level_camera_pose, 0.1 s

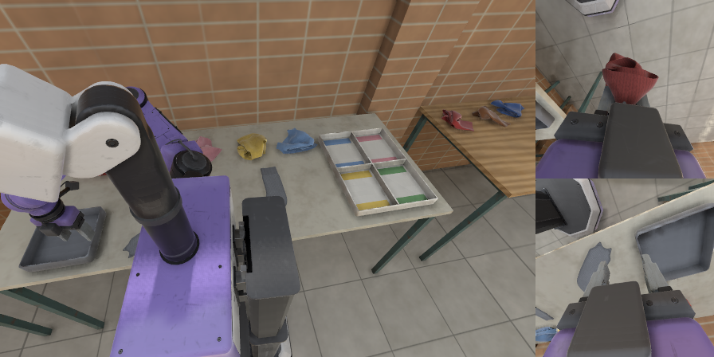R -550 693 354, 0 100 0, -100 0 -2, 60. L -517 725 -38, 0 100 0, -21 0 -98, 29. Base. Camera 1667, 2 76 65, 100 -3 0
R362673338500600500400500498060 L371681241500600500479500402029 B500500500

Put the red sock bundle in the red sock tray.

L371681241500600500479500402028 B501500493
